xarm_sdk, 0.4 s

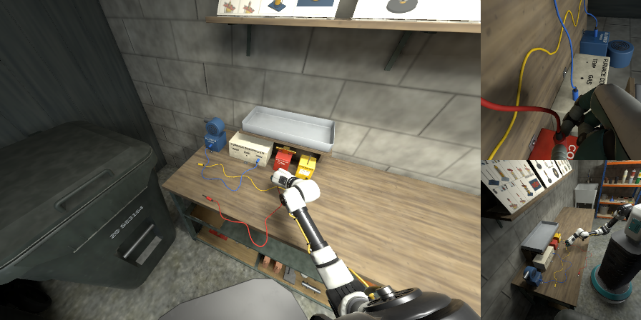R 538 -369 69, 58 -52 -63, 66 75 -1, 3, tips 17 34 106, 18 58 108, 6 45 62, -10 43 55, -22 42 51. Base. Camera 95 -27 676, 70 -20 -68, -27 -96 1
arm.set_servo_cartesian([538.1, -368.7, 68.5, -179.2, 50.8, 139.0])
arm.set_gripper_position(28)
arm.move_thumb(17.3, 33.6, 106.1)
arm.move_index(18.3, 58.1, 108.1)
arm.move_middle(6.0, 45.4, 62.5)
arm.move_ring(-9.8, 42.8, 55.5)
arm.move_little(-22.1, 42.0, 50.9)
base.move(0.0, 0.0, 0.0)

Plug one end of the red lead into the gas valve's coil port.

arm.set_servo_cartesian([593.5, -380.5, 43.4, -180.0, 50.5, 141.5])
arm.set_gripper_position(0)
arm.move_thumb(17.7, 42.5, 101.2)
arm.move_index(20.3, 48.1, 102.0)
arm.move_ring(-9.9, 43.0, 55.2)
arm.move_little(-21.5, 41.2, 51.2)
base.move(-0.1, 0.0, 0.0)
